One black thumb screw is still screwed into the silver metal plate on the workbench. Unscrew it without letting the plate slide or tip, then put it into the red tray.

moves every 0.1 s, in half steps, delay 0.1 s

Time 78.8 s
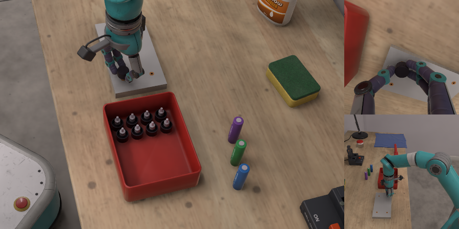C555 R491703408500600500437500578017t500483623i510514623m490515623e431624423

R501500502500596500500t500496500i500505500m500504500
R501500502500612500500
R500500500500614500500i500504500m500503500
R500498500500616500500m500502500
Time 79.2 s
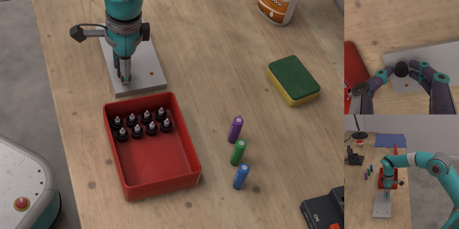C555 R491703408500600500507500600025t500479623i510519623m490518623e431624423

R500498500500616500500
R500500500500616500500m500501500
R500500500500614500500
R500500500500616500500
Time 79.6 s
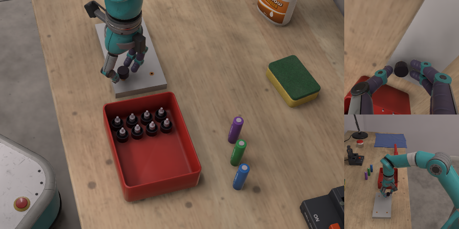C555 R491703408500600500572500570027t500479623i510520623m490519623e431624423

R500500500500616500500
R500500500500614500500
R500500500500614500500
R500500500500616500500
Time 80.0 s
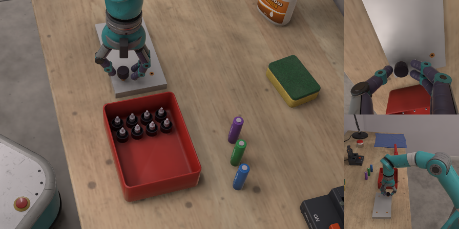C555 R491703408500600500599500484027t500479623i510520623m490520623e431624423

R500500500499616498500
R500500500499614498500
R498500501500614500500
R500500500500616500500
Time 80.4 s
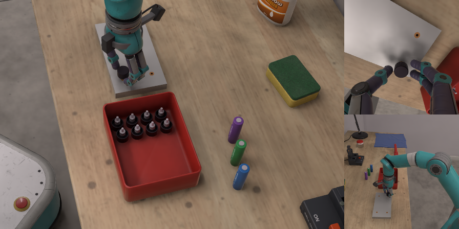C555 R491703408500600500555500417027t500479623i510520623m490520623e431624423

R500500500500616500500
R500500500500616500500
R500500500500616500500
R500500500499616498500
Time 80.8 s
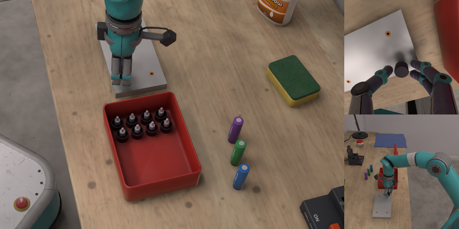C555 R491703408500600500485500401027t500479623i510520623m490520623e431624423

R500500500499614498500
R500498500500616500500
R500500500500616500500
R500500500500616500500
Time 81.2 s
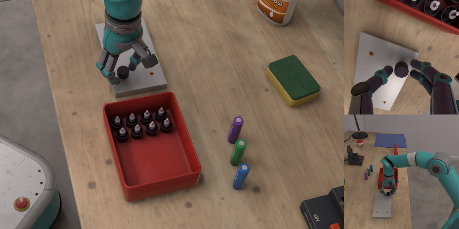C555 R491703408500600500412500453027t500479623i510520623m490520623e431624423

R501500502500614500500
R500500500500614500500
R500500500500608500500
R500500500500570500500
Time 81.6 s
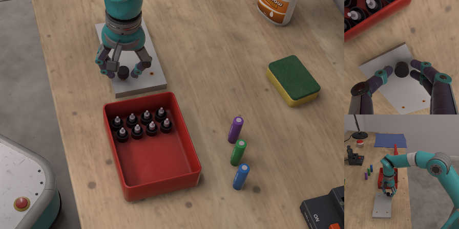C555 R491703408500600500405500532027t500479623i510520623m490520623e431624423

hold
R500500500500504500500
hold
Rt500505500i500495500m500496500
R500500500500498500500t500506500i500494500
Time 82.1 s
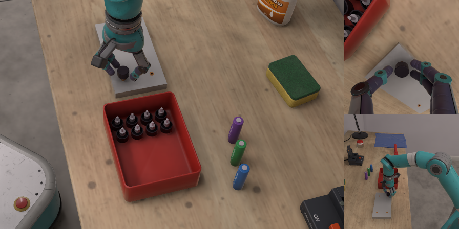C555 R491703408500600500410500543027t500479623i510520623m490520623e431624423

R500500500500494500500t500506500m500495500
R500500500500484500500t500506500i500494500m500495500
R500500500500468500500t500501499i500494499m500495500
R499500502500434500500t500500499i500494499m500498500
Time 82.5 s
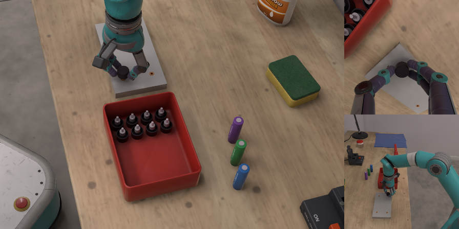C555 R491703408500600500406500535016t500484623i510514624m490515623e431624423

R499500502500404500500t500505498i500498499
R500500500500388500500t500510497i500497499m500497499
R500500500500386500500t500511496i500496498m500496498
R500500500500384500500t500510497
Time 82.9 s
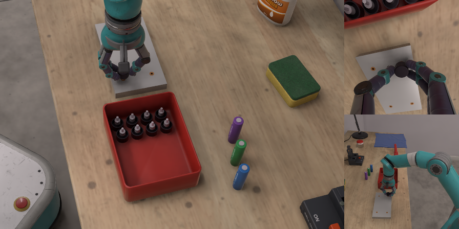C555 R491703408500600500405500469015t500484622i510513623m490514623e431624423

R500500500500384500500t500509497i500495498
R500500500500384500500
R499498498500384500500
R499498498500384500500
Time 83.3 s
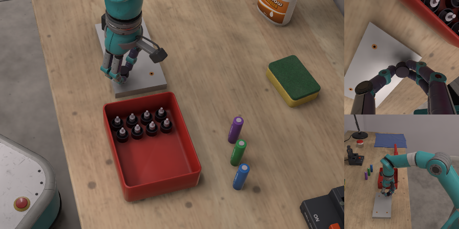C555 R491703408500600500460500409014t500485622i510513623m490514623e431624423

R499500498500384500500
R500500500500384500500
R500500500500386500500
R500500500500386500500
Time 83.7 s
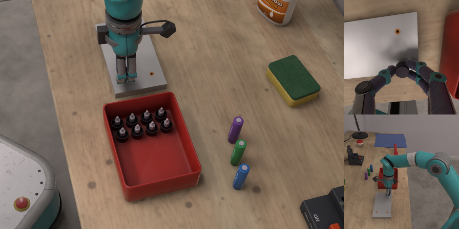C555 R491703408500600500531500405014t500485622i510513623m490514623e431624423

R500500500500384500500
R502500499500384500500
R502500499500384500500
R502500499500386500500
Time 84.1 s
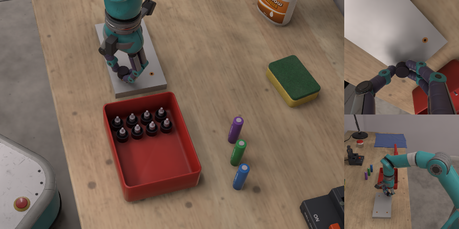C555 R491703408500600500595500468014t500485622i510513623m490514623e431624423

R500500500500386500500
R500500500500384500500
R500500500500384500500
R500500500500384500500
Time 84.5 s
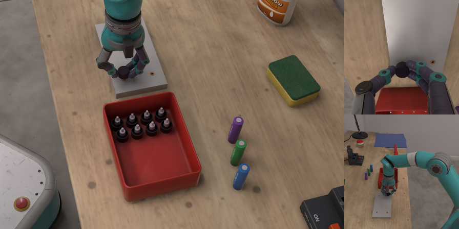C555 R491703408500600500592500539014t500485622i510513623m490514623e431624423

R501500502500386500500
R501500502500386500500
R501500502498384501500
R501500502498384501500
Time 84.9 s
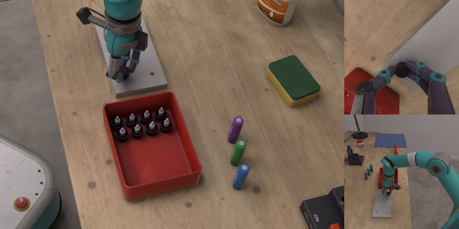C555 R491703408500600500534500594014t500485622i510513623m490514623e431624423

R501500502501384502500
R499500502501384502500
R499500502500392500500
R499500502500432500500
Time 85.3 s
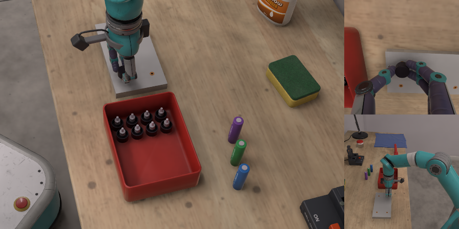C555 R491703408500600500444500583014t500485622i510513623m490514623e431624423

R498500501500474500500
hold
hold
R501500502t500506498i500496499
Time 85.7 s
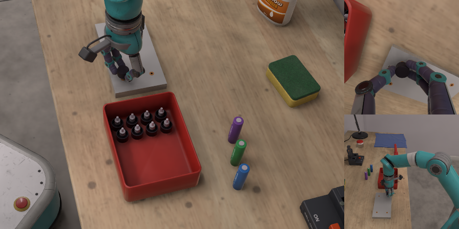C555 R491703408500600500428500570014t500485622i510513623m490514623e431624423

R501500502500506500500t500502500i500499500m500499500
R500500500500516500500t500499500i500501500m500501500
R500500500500532500500t500498500i500502500m500502500
R500500500500566500500t500497500i500504500m500504500
R500500500500596500500t500496500i500505500m500505500
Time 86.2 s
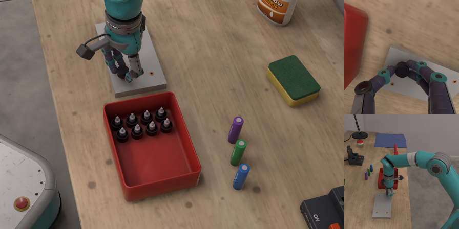C555 R491703408500600500437500578017t500483623i510514623m490515623e431624423

R500500500500612500500t500496500i500505500
R500500500500616500500
R500500500500614500500t500499499
R500500500500614500500
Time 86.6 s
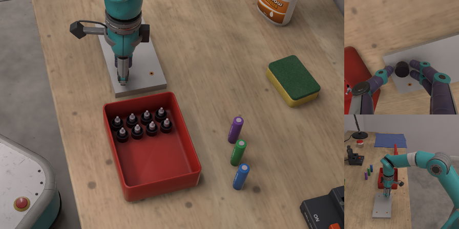C555 R491703408500600500517500598026t500479623i510520623m490520623e431624423

R500500500500616500500
R500500500500616500500
R500500500500616500500
R500500500499616498500
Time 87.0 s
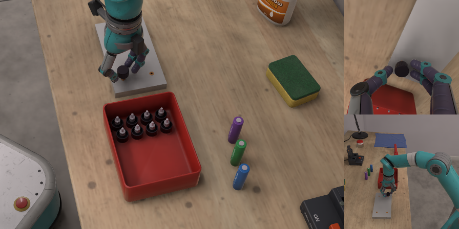C555 R491703408500600500584500554027t500479622i510520623m490520623e431624423

R500500500499614498500
R501498502500614500500
R501498502502616499500
R500500500500616500500
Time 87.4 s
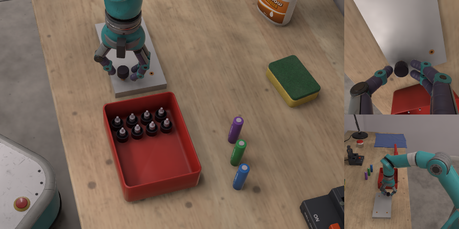C555 R491703408500600500599500485027t500479622i510520623m490520623e431624423

R499500498500616500500
R500500500500614500500
R500500500499614498500
R500500500499614498500
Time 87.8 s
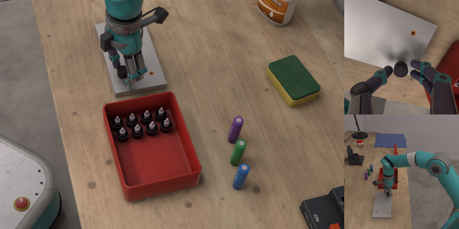C555 R491703408500600500546500411027t500479622i510520623m490520623e431624423

R500500500500616500500
R500500500500616500500
R500500500500616500500
R501500502500616500500
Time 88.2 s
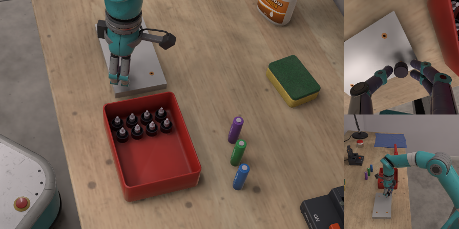C555 R491703408500600500465500406027t500479622i510520623m490520623e431624423

R500500500500614500500
R500500500500614500500
R500500500500616500500
R500500500500616500500
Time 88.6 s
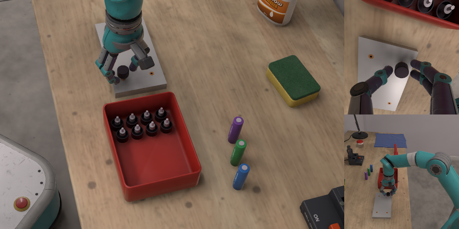C555 R491703408500600500407500462027t500479622i510520623m490520623e431624423

R500500500500614500500
R500500500500608500500
R500500500500570500500
R500500500500528500500
